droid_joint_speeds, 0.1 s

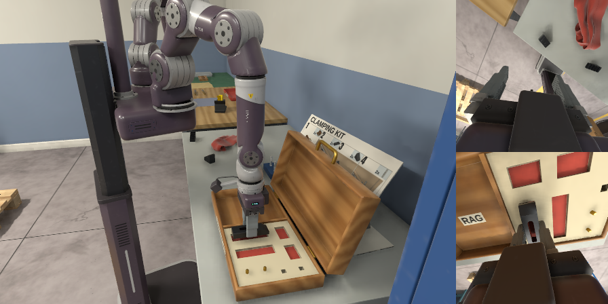R joints 69 34 57 88 -40 1 -13, 163 -465 60, 0 -2 -100, -27 -96 2, 30. L joints 51 18 16 127 0 19 -40, 244 410 254, 0 1 -100, 18 -98 -1, 94. Torso joints 884. Base. Camera -166 -1022 572, 39 83 -40, 90 -44 -1

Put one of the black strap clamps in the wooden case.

[-0.05, -0.13, 0.43, -0.40, -0.04, 0.08, 0.08, 0.79, -0.03, -0.02, 0.00, 0.02, -0.02, -0.01, 0.05, 0.00, 0.000, 0.000, 0.000, 0.00]
